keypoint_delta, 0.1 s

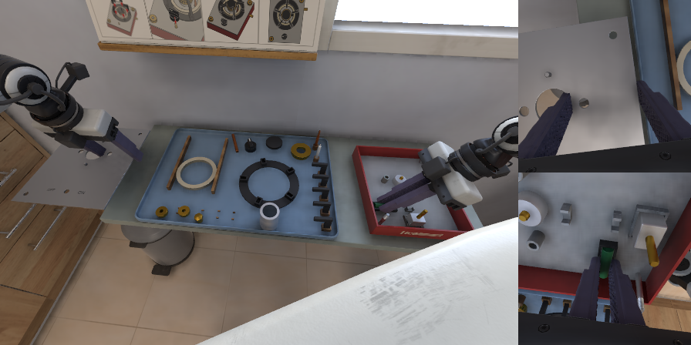R 307 484 283, -47 88 4, -8 0 -100, 13. L -351 428 395, 3 95 31, 99 0 -10, 81. Base. Head -20 52. Camera 518, 0 79 62, 100 0 0

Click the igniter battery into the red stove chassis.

R500504500499500488501500513 L501498500488501501508500499 B500500500 E500500
